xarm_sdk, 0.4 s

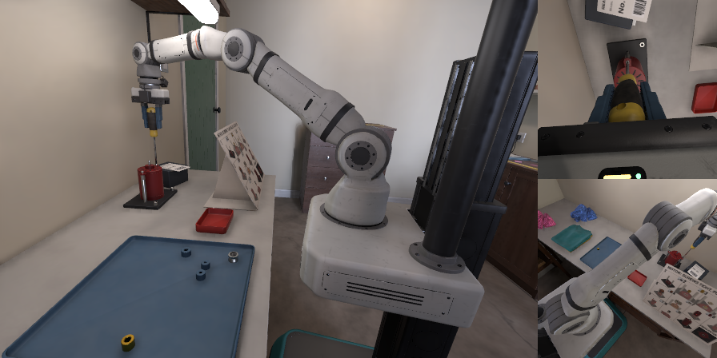R 750 -175 1046, 0 0 -100, -99 -15 0, 33. Base. Camera 156 613 1164, 19 -93 -31, -97 -22 6
arm.set_servo_cartesian([749.7, -175.2, 1045.8, -179.8, -0.2, -81.4])
arm.set_gripper_position(257)
base.move(0.0, 0.0, 0.0)

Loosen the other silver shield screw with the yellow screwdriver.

arm.set_servo_cartesian([749.7, -175.1, 1041.5, -179.9, -0.2, -81.3])
arm.set_gripper_position(186)
